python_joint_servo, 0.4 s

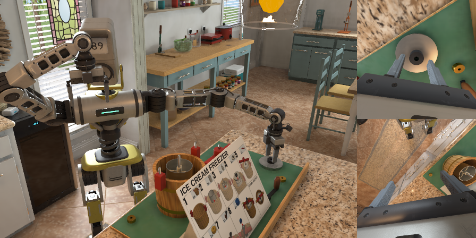R joints 132 26 -72 98 -43 115 -91, 267 -82 426, 0 0 -100, 0 100 0, 110. L joints 82 86 -92 50 -84 82 46, 303 706 57, 0 0 -100, 99 -13 0, 54. Torso joints 476. Base. Camera 1357 -123 824, -86 30 -41, 33 94 0
right.servo_j([2.305, 0.457, -1.254, 1.706, -0.744, 2.010, -1.583])
right.gripper.move(0.110)
left.servo_j([1.427, 1.509, -1.603, 0.870, -1.467, 1.432, 0.797])
left.gripper.move(0.054)
torso.move(0.476)
base.move(0.000, 0.000, 0.000)

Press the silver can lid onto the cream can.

left.servo_j([1.376, 1.501, -1.627, 0.863, -1.420, 1.369, 0.790])
left.gripper.move(0.053)
